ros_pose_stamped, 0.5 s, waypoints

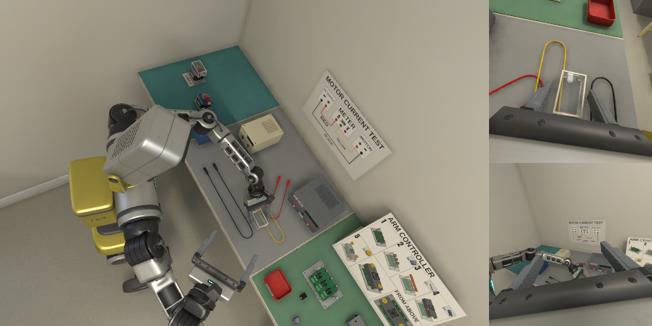R 262 -307 1364, 74 67 -7, 68 -73 11, 110. L 522 -146 890, 10 -66 -74, -99 -15 0, 68. Base. Camera 71 -427 2164, 32 37 -87, 93 -29 22
right_pose: {position: {x: 0.2623, y: -0.3072, z: 1.3635}, orientation: {x: -0.666, y: -0.301, z: -0.648, w: 0.212}}
right_gripper: {position: 0.1100}
left_pose: {position: {x: 0.5220, y: -0.1457, z: 0.8898}, orientation: {x: 0.707, y: -0.610, z: 0.271, w: 0.234}}
left_gripper: {position: 0.0678}
base: {forward: 0.0000, left: 0.0000, turn_left: 0.000}

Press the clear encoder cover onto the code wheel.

right_pose: {position: {x: 0.2625, y: -0.3069, z: 1.3640}, orientation: {x: -0.666, y: -0.301, z: -0.648, w: 0.212}}
left_pose: {position: {x: 0.5219, y: -0.1452, z: 0.9013}, orientation: {x: 0.707, y: -0.610, z: 0.271, w: 0.234}}
left_gripper: {position: 0.0368}
